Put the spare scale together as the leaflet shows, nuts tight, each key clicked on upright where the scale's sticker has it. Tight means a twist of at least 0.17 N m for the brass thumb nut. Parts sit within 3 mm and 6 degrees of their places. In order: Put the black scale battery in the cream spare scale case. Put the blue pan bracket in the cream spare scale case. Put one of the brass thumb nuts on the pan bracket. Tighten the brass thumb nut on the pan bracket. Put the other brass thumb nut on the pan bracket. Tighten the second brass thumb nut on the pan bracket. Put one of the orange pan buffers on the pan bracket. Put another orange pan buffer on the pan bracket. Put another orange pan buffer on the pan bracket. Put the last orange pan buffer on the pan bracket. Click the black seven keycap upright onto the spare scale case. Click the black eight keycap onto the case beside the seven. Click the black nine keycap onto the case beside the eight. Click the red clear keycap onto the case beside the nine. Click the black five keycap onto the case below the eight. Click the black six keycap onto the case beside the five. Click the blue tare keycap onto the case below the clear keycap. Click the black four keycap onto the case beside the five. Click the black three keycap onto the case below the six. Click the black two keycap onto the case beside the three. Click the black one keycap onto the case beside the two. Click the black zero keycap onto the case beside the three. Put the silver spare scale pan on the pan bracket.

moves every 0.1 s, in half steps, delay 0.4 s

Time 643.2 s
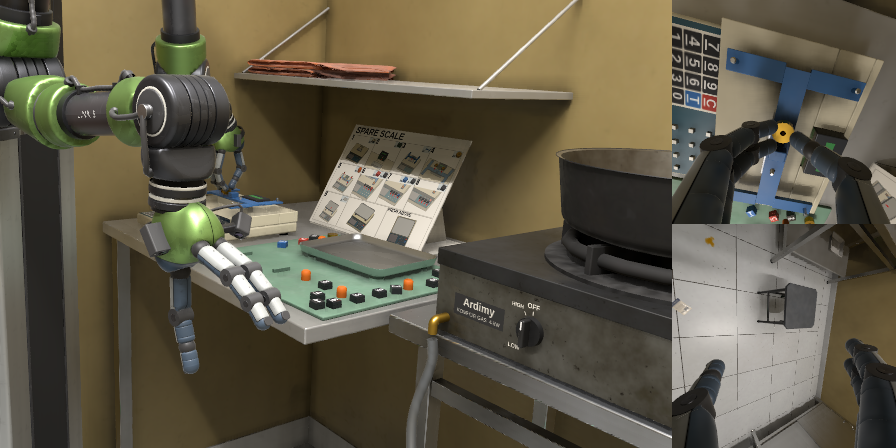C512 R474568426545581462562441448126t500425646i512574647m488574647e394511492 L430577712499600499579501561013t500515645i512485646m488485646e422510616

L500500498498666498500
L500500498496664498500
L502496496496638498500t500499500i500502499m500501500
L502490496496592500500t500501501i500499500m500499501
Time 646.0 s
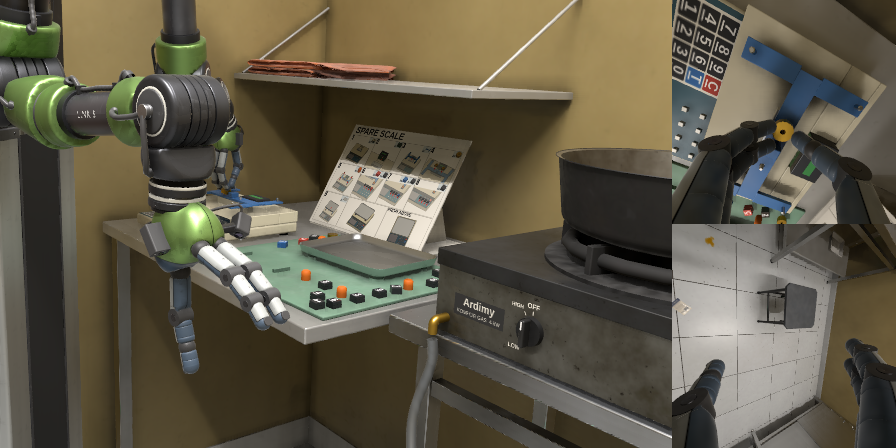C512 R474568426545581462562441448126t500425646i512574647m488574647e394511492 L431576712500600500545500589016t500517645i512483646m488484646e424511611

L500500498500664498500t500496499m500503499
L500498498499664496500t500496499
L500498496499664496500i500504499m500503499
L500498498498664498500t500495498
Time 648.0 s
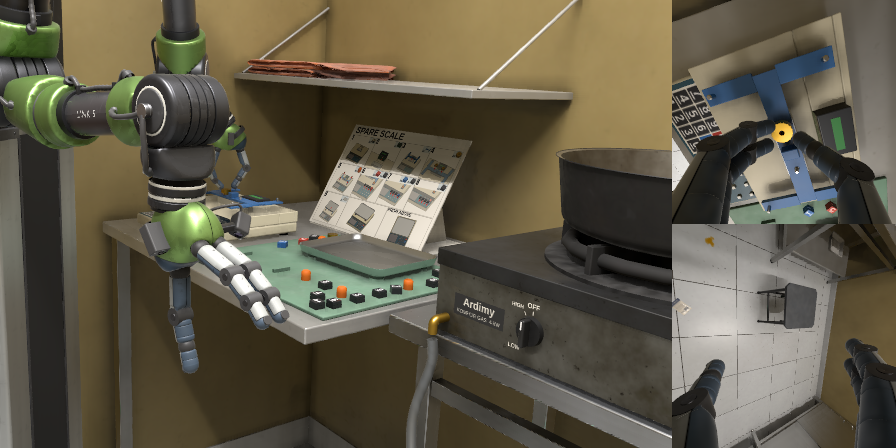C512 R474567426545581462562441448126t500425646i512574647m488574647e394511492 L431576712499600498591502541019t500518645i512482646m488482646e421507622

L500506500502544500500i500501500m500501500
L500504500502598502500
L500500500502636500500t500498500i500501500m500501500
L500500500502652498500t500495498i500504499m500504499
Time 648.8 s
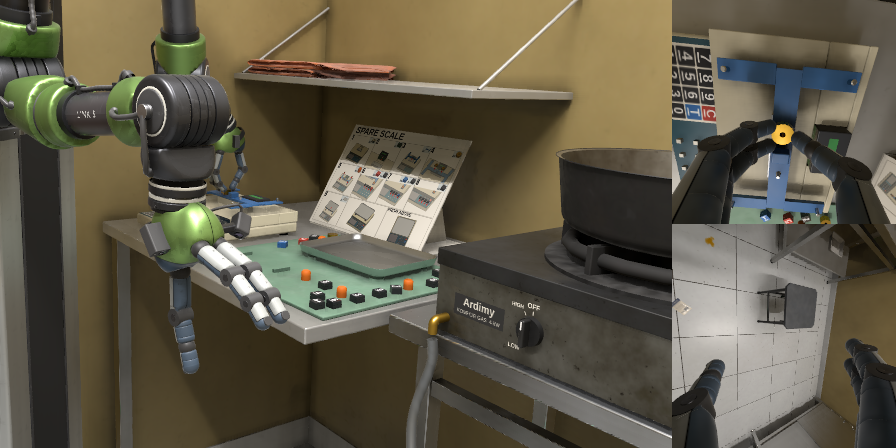C512 R474568426545581462562441448126t500425646i512574647m488574647e394511492 L431577712498600500587501549015t500516645i512484646m488485646e422509618

L500498498498664498500
L500496498496650498500t500498499i500502499m500502499
L500490496496606500500t500499500i500499500m500501500
L502488496498560500500t500501500i500498500m500498500
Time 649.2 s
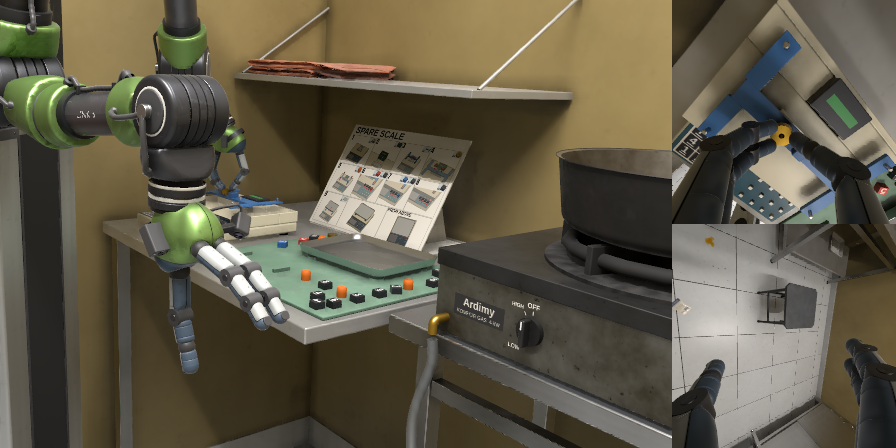C512 R474568426545581462562441448126t500425646i512574647m488574647e394511492 L431577712499600501597501476012t500514644i512485646m488485646e420504629

L500488496t500502500
Li500498500
Lt500502500
Lt500502501i500498501m500499501
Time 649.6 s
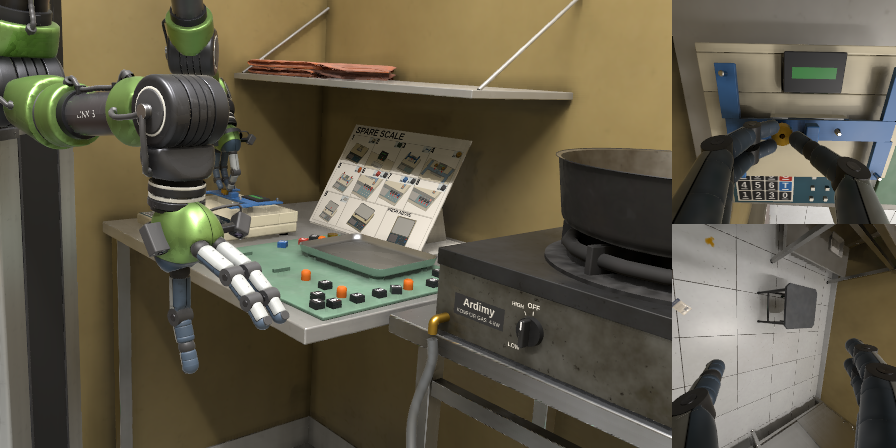C512 R474567426545581462562441448126t500425646i512574647m488574647e394511492 L431577712501600500556500417011t500514644i512486646m488485646e422495643

Lt500502501
hold
Lt500501500
hold
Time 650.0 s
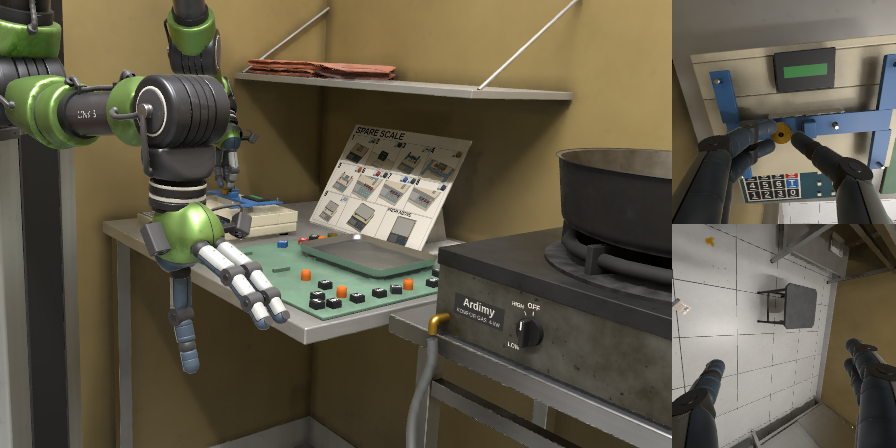C512 R474568426545581462562441448126t500425646i512574647m488574647e394511492 L431576711501600500550500414016t500516645i512484646m488484646e423495644

L500498498500466500500
L500498498500418500500
L500498498500374500500
L500498500500350500500
L500496498500340498500
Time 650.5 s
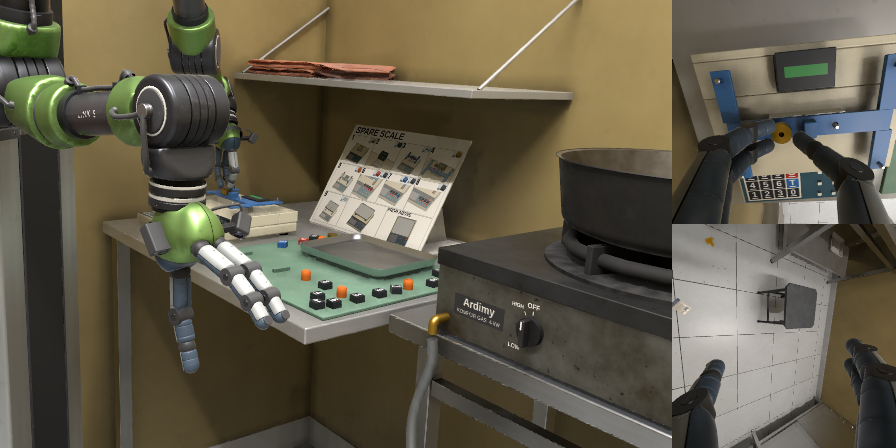C512 R474567426545581462562441448126t500425646i512574647m488574647e394511492 L431576712500600500552500415019t500518645i512483647m488483647e423495643

L500496498500338498500
L500496498500336496500
L500498500502336498500
L500498502502338498500
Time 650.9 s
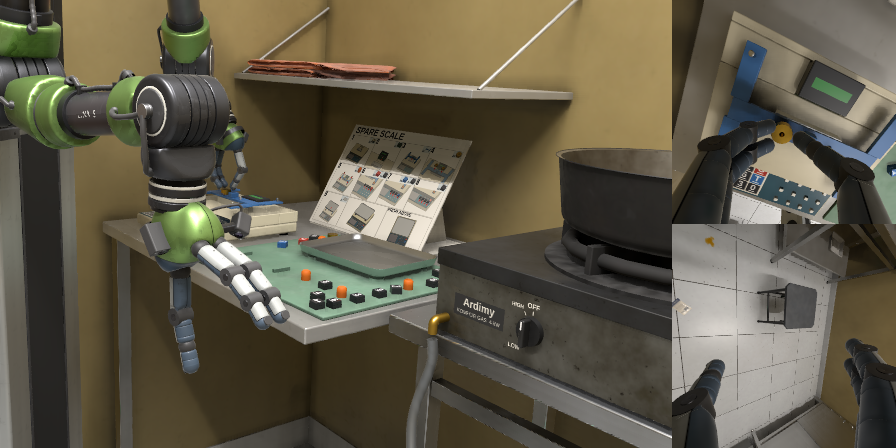C512 R474567426545581462562441448126t500425646i512574647m488574647e394511492 L431576712499600500595501469019t500518645i512483647m488483647e421502633

L500496502504342499500
L502498502506370499500t500499500i500501500m500501500
L502504502506416499500t500496499i500504499m500504499
L500508502504482500500t500499500i500501500m500501500
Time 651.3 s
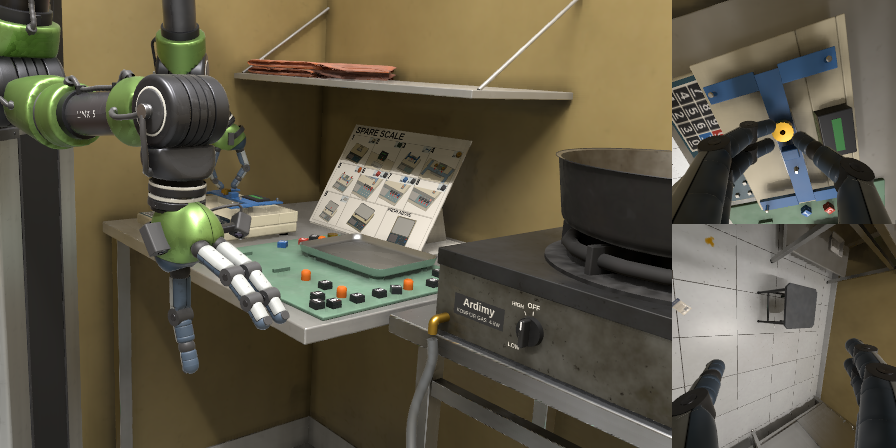C512 R474567426545581462562441448126t500425646i512574647m488574647e394511492 L430576712499600498585502553019t500518645i512483647m488483647e422509618

L500508498502550500500t500496499i500504499m500504499
L498504498502604500500t500501500i500500501m500499500
L500502496502638500500t500497499i500503499m500503499
L500500498502654498500t500496499i500504499m500504499
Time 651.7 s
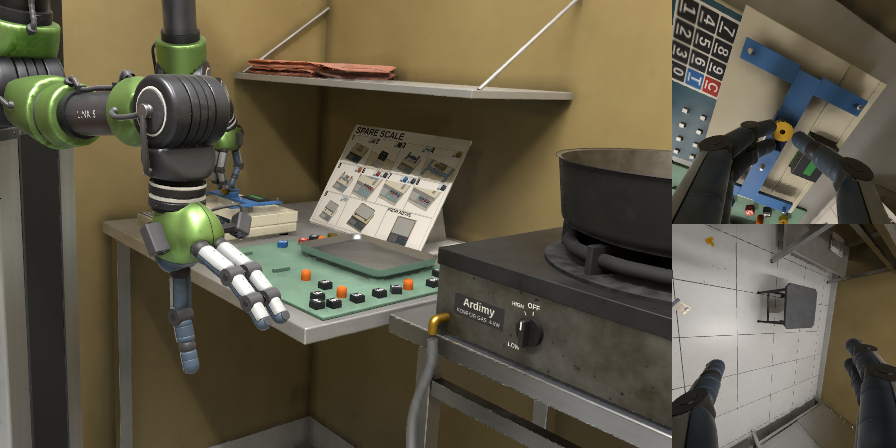C512 R474568426545581462562441448126t500425646i512574647m488574647e394511492 L431576712500600500546500589014t500516645i512485646m488485646e424511611

L502498498500662498500t500496499m500503499
L502498498500664496500
L502498500498664498500
L500498500498664498500m500502499
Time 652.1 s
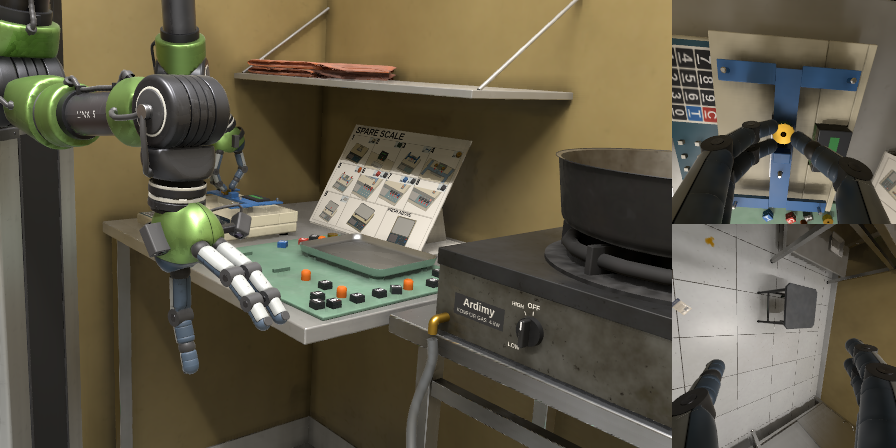C512 R474568426545581462562441448126t500425646i512574647m488574647e394511492 L430577712499600500583501556013t500515644i512485646m488486646e422510615

L500498500498664498500
L500496498496646498500t500499500i500502500m500502500
L502490498496602500500t500499500i500499500m500501500
L502488498498538500500t500501500i500498500m500499500
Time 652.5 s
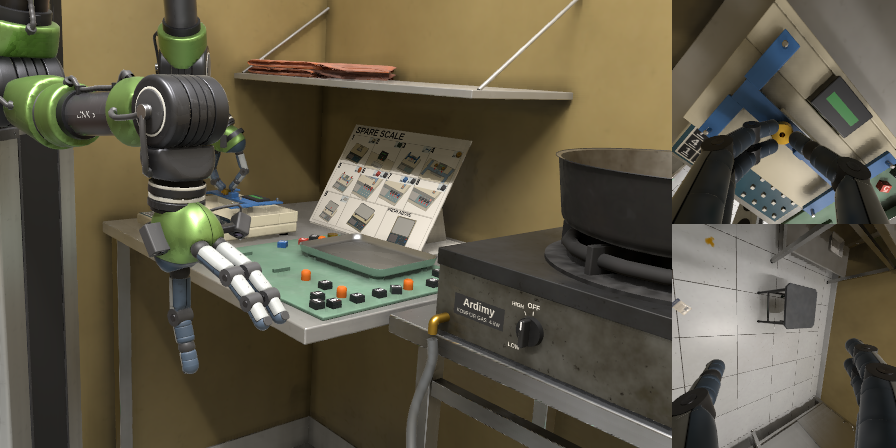C512 R474568426545581462562441448126t500425646i512574647m488574647e394511492 L431577712499600501596501473011t500514644i512486646m488487646e420504629

L502490498500460500500t500502500i500498500m500498500
L500492498500400502500i500498500
L498496498500360502500
L498496498500344500500t500501500i500499500
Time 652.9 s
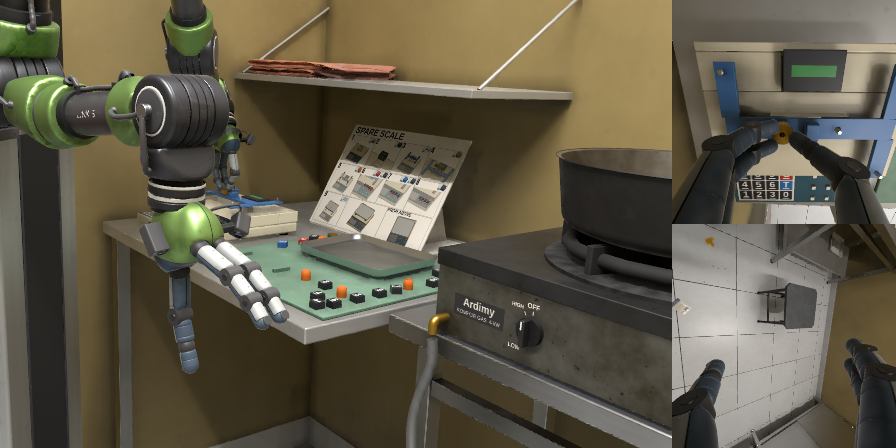C512 R474567426545581462562441448126t500425646i512574647m488574647e394511492 L431577712501600500554500416011t500514644i512486646m488486646e422494644

L500496498500338498500t500502500i500499500m500499500
L500496500500336496500t500502501m500498500
L500496500502334498500t500502501i500499500
L500498500502336498500
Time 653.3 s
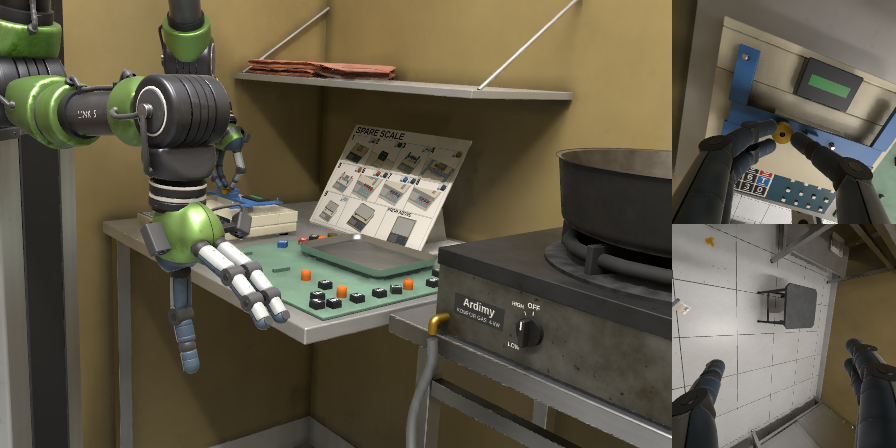C512 R474568426545581462562441448126t500425646i512574647m488574647e394511492 L431576712499600500592501461014t500516644i512484646m488485646e421501634

L500496500504340499500
L502496502504356499500t500497500i500503500m500503500
L502502502506398499500t500497499i500502500m500502500
L501506504506452501500t500498500i500503500m500503500
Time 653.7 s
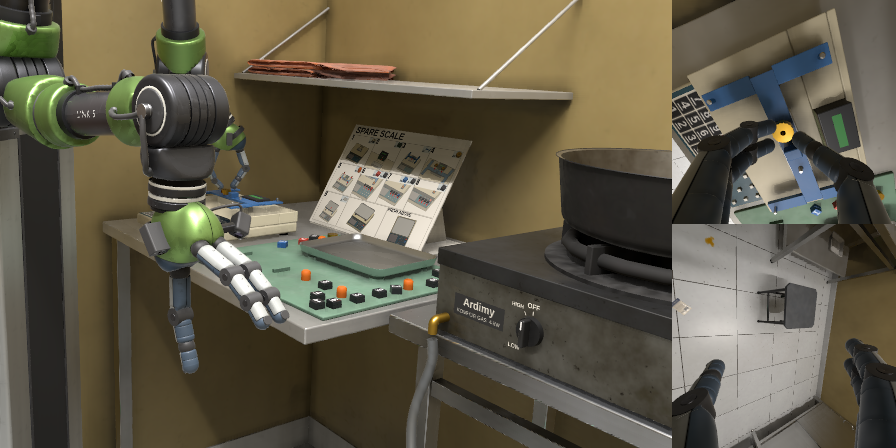C512 R474567426545581462562441448126t500425646i512574647m488574647e394511492 L430576712499600498589502545018t500518645i512483646m488483646e422508619

L502508500504524500500t500497499
L500504500502582500500t500500501
L500502498500626500500t500498500i500502500m500502500
L500500500500650500500t500494498i500506499m500505499
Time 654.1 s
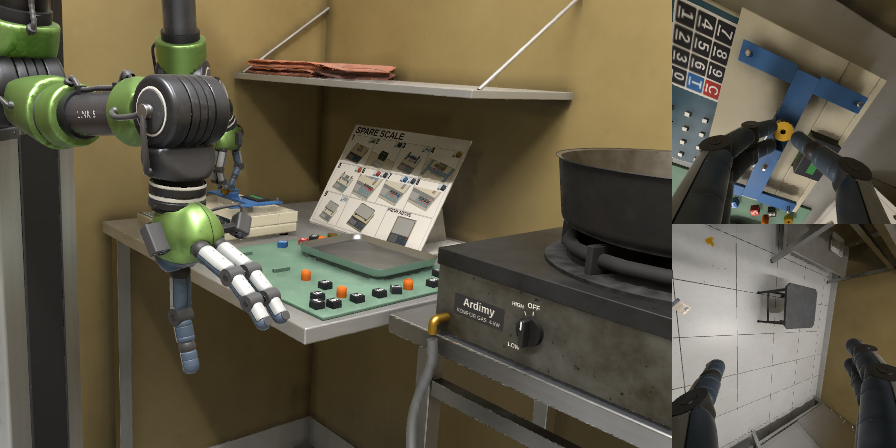C512 R474568426545581462562441448126t500425646i512574647m488574647e394511492 L430576712500600499548501588014t500516645i512485646m488485646e423511612

L500500500500660498500
L500500498500664496500t500496498i500504499m500503499
L500500498500664496500t500496499i500505498
L500500498499666496500t500499500i500503499m500502499
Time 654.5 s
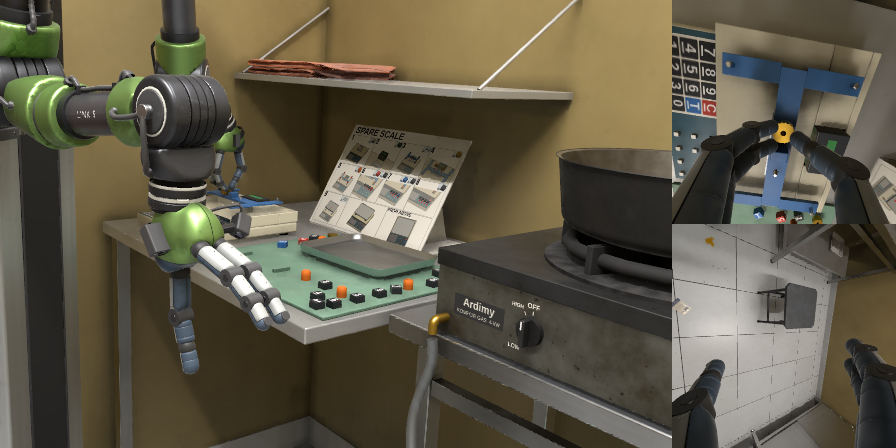C512 R474568426545581462562441448126t500425646i512574647m488574647e394511492 L430577712499600499584502555010t500514645i512486646m488488646e422509617

L500500498498666498500t500500501m500501500
L500500498496660498500t500501501i500502500m500501500
L502496496496620498500t500502501i500501500m500499500
L502492496496574500500t500505501i500497500m500497500
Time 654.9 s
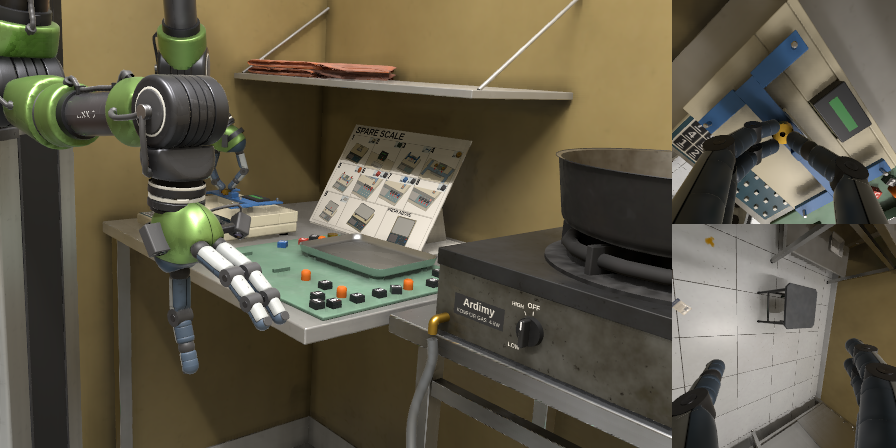C512 R474568426545581462562441448126t500425646i512574647m488574647e394511492 L430577712499600501596501471007t500511644i512487646m488488646e420502632

L503490494t500507501i500495500m500495500
Lt500506501
Lm500497500
hold
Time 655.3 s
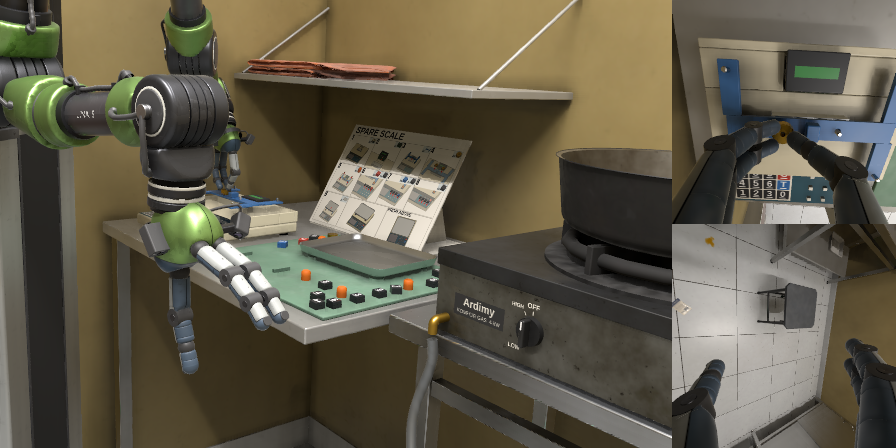C512 R474567426545581462562441448126t500425646i512574647m488574647e394511492 L430577711501600500555500416009t500513644i512487647m488486646e422495644

L498498498
hold
L498500500500494500500
L500500500500456500500
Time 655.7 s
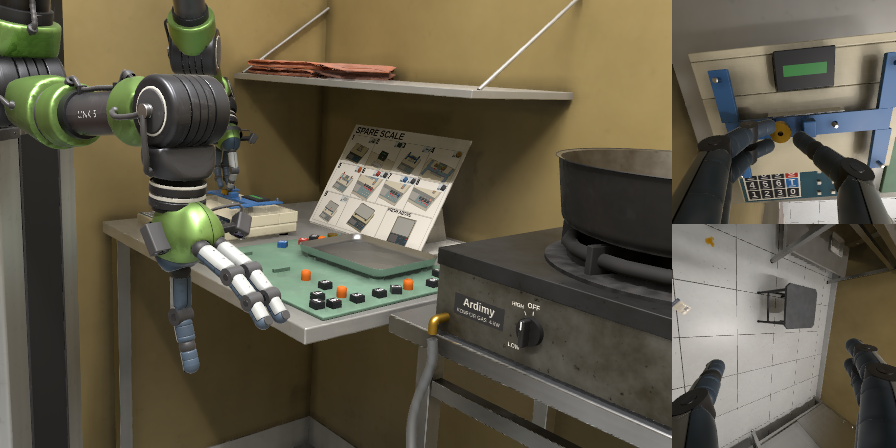C512 R474568426545581462562441448126t500425646i512574647m488574647e394511492 L431576711500600500550500413019t500519645i512483647m488482646e423494644

L500500500502408500500
L500498500502368500500
L498496500502348500500
L498496498500340498500
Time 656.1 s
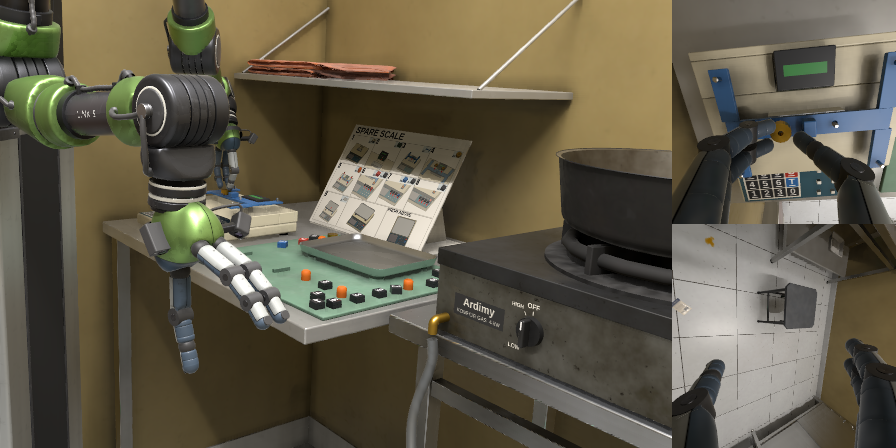C512 R474567426545581462562441448126t500425646i512574647m488574647e394511492 L431576711500600500551500414019t500519645i512483647m488482646e423494644

L500496498500336496500
L500496500502336496500
L500496500502336498500
L500496500502340498500
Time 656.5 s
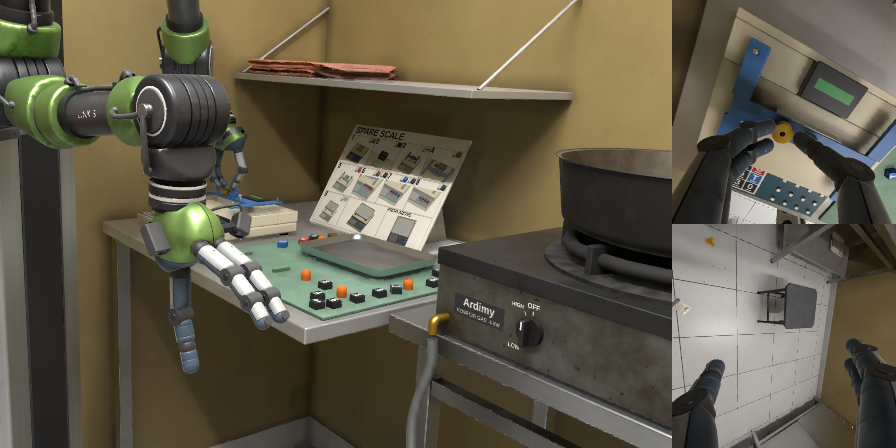C512 R474568426545581462562441448126t500425646i512574647m488574647e394511492 L430576712498600500596502473019t500519645i512482647m488482646e420502632

L502496500504344499500t500499500i500501500m500501500
L504500502506378499500
L503506504t500495499i500504499m500503499
L501508504504496500500t500497500i500503500m500503500
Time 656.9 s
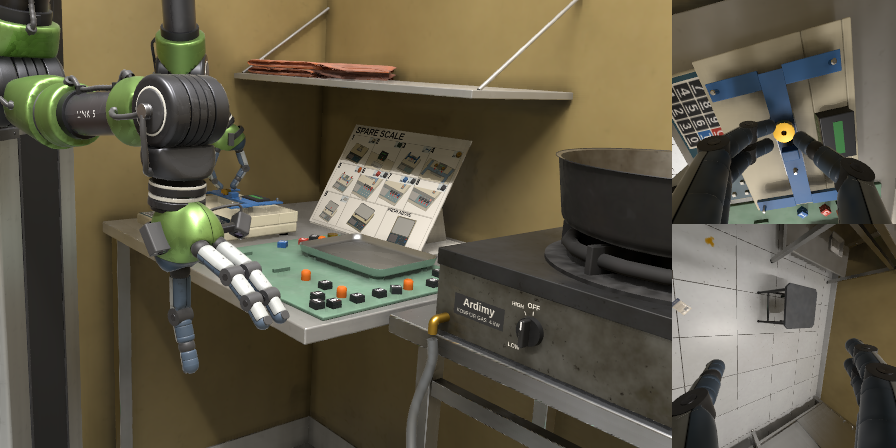C512 R474567426545581462562441448126t500425646i512574647m488574647e394511492 L430576712499600498588502547019t500519645i512482647m488482646e421508620

L500506500502562500500t500497499i500503499
L498502498500612500500t500500501i500501501
L500500498500642500500t500498500i500502500
L500500500502658498500t500496499i500504499m500502499
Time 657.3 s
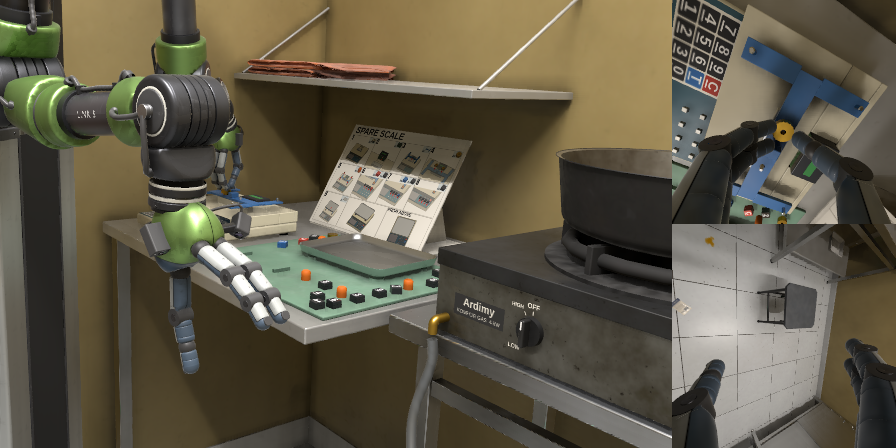C512 R474568426545581462562441448126t500425646i512574647m488574647e394511492 L430576712500600500545500589015t500516645i512484646m488484646e424511611

L502500498500664496500
L500500496500664496500t500495498i500504499m500503499
L501498494499664496500
L500500496498664498500
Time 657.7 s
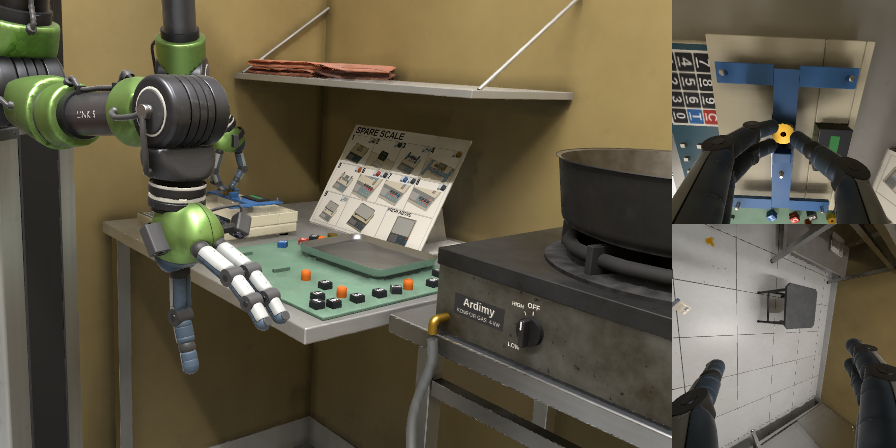C512 R474568426545581462562441448126t500425646i512574647m488574647e394511492 L430577712498600499585502553012t500515645i512486647m488485646e422510616

L500500496496664500500
L500496496496640500500t500498499i500502499m500502499
L502490496496592500500t500503500i500497500m500498500
L502488498496524500500t500509501i500492500m500493500
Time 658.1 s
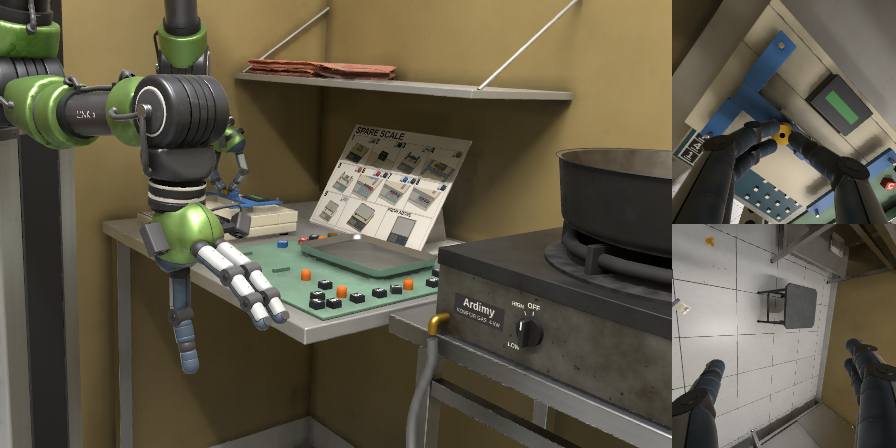C512 R474568426545581462562441448126t500425646i512574647m488574647e394511492 L431577712500600501591501459009t500513644i512487646m488486646e421501634

L502490498498452500500t500511502i500491501m500492501
L500492498500400500500
L500494496500370500500
L500494498500358500500i500498500
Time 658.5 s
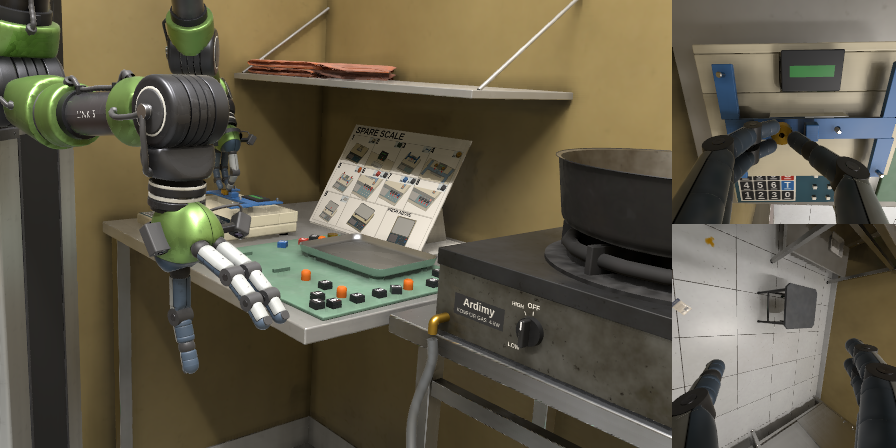C512 R474567426545581462562441448126t500425646i512574647m488574647e394511492 L431577712501600500554500416014t500515644i512485646m488484646e423494644

L502496498500354498500
L500498500500352498500
L500500500502352498500
L500498500502350498500
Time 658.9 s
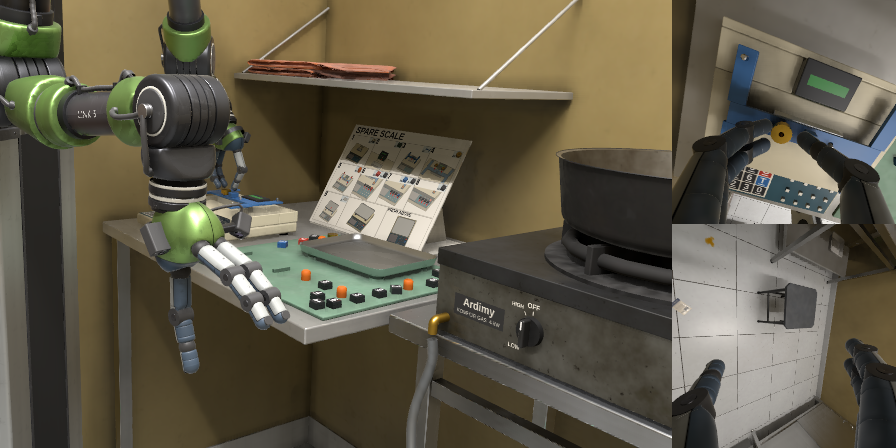C512 R474568426545581462562441448126t500425646i512574647m488574647e394511492 L431576712500600500587500450028t500523646i512478647m488478647e421499638

L500498500502350498500
L500500500504374499500
L500506500504418499500
L500510500
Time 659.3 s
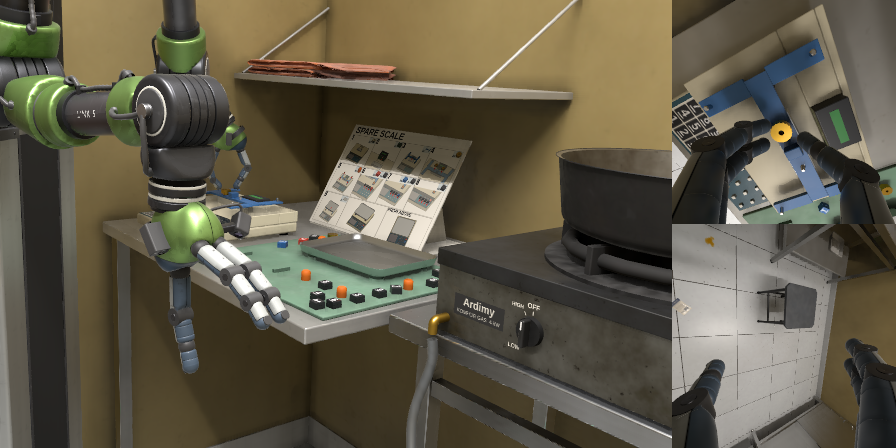C512 R474567426545581462562441448126t500425646i512574647m488574647e394511492 L431576712499600499597501526028t500523646i512478647m488478647e421506624

L500512498
L498512498
L498510498
hold
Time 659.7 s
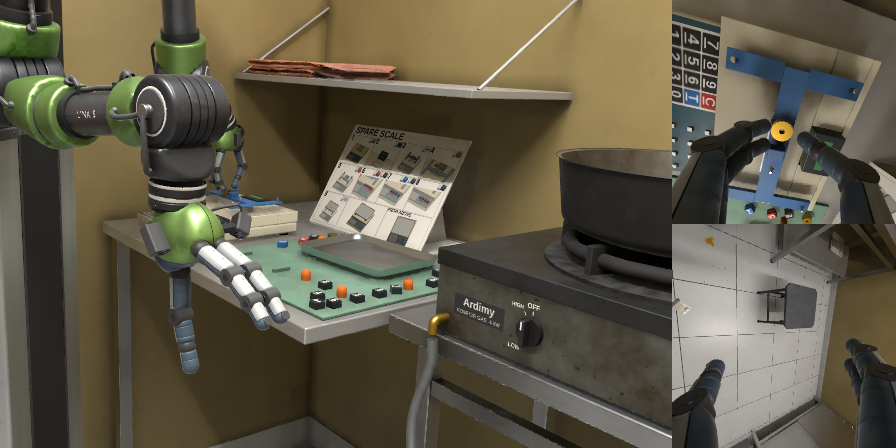C512 R474568426545581462562441448126t500425646i512574647m488574647e394511492 L431577712501600500562500579028t500523646i512477647m488478647e423511613

hold
hold
Lt500495500i500504500m500504500
Li500505500m500505500
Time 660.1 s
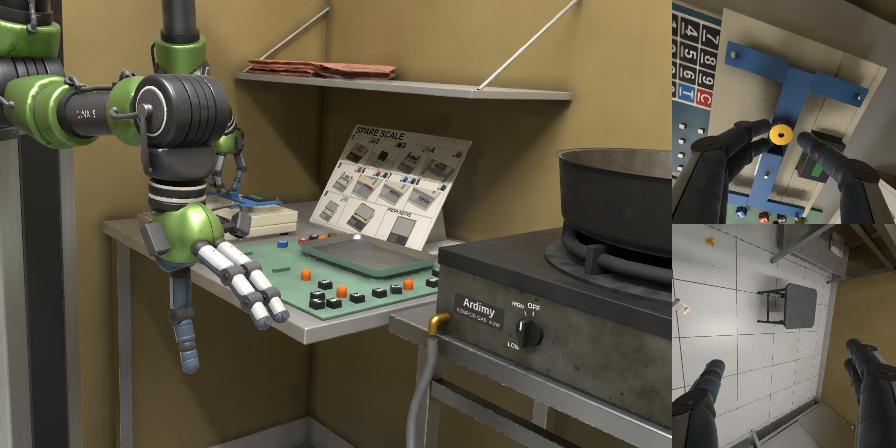C512 R474567426545581462562441448126t500425646i512574647m488574647e394511492 L431579712500600500560499580028t500523646i512477647m488478647e423511612

Lt500495500i500505500m500505500
Lt500495500i500500499m500505500
Lt500495500i500500499m500505500
Lt500494500m500505500
Lt500499499m500501499
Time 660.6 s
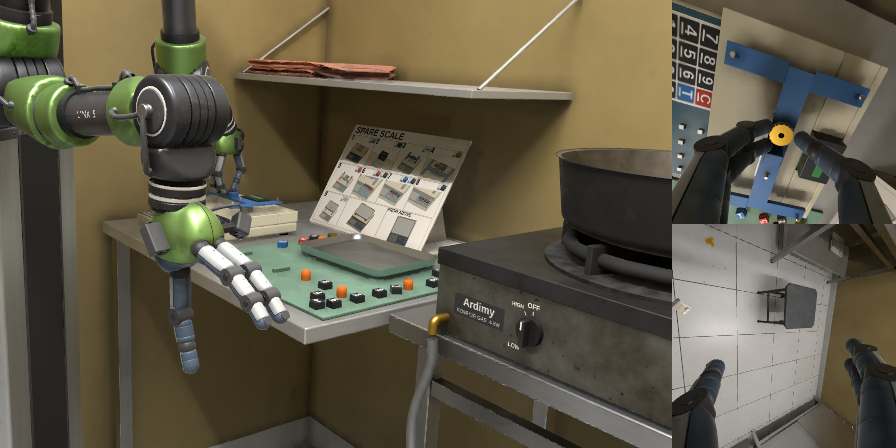C512 R474568426545581462562441448126t500425646i512574647m488574647e394511492 L431579712500600500560499580021t500519646i512480647m488482647e423511612

Lt500488494i500509497m500509496
Lt500478488i500519494m500518492
Lt500470483i500525490m500524489
Lt500472484
Lt500475486i500521491m500521490
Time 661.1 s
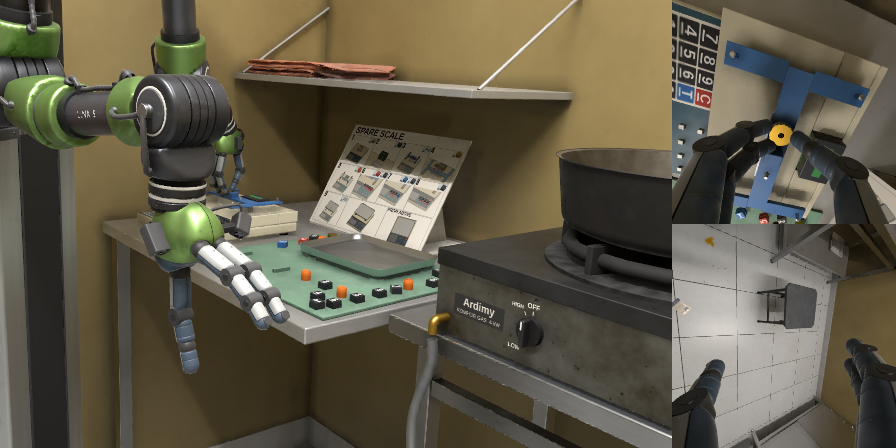C512 R474568426545581462562441448126t500425646i512574647m488574647e394511492 L431579712500600500560499580017t500516646i512479646m488484647e423511612

Lt500480490i500516494m500516493
Lt500481491
L498498498500510500500
L498498498500520500500
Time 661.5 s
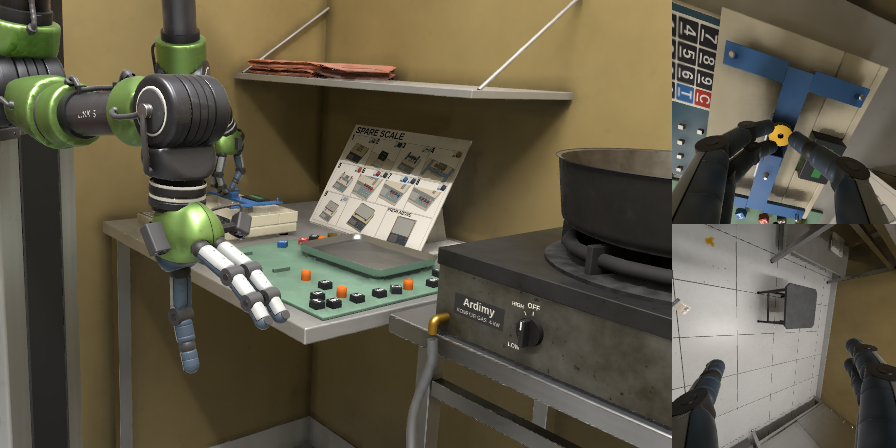C512 R474567426545581462562441448126t500425646i512574647m488574647e394511492 L431579712500600500560499580012t500513644i512481646m488486646e423511612

L498498498500530500500
L500498498500534500500
L500496498500536500500t500479490i500517494m500517493
L498496498500536500500t500480491
L498496498500536500500t500481491i500516494m500516493
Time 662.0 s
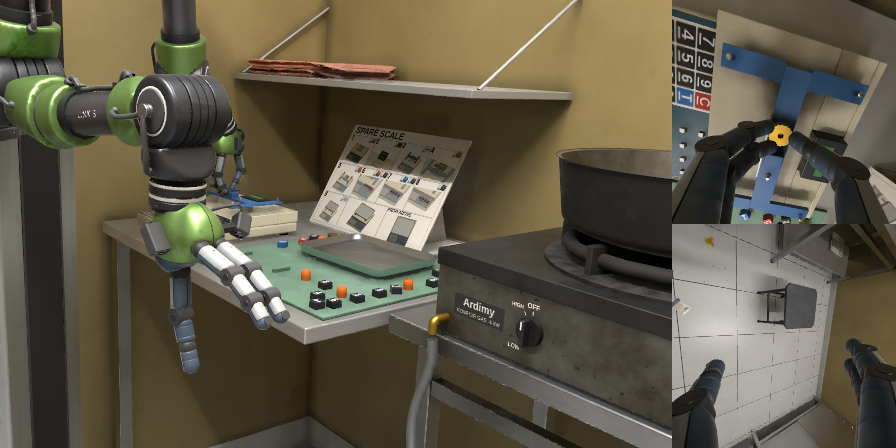C512 R474568426545581462562441448126t500425646i512574647m488574647e394511492 L431579712500600500565500576013t500513644i512481646m488486646e423511613

L498496498500534500500
L498496500500534500500t500478489i500519492m500519491
L498496500500536500500t500481491i500517494m500516493
L496496500500536500500t500480490i500518493m500518492
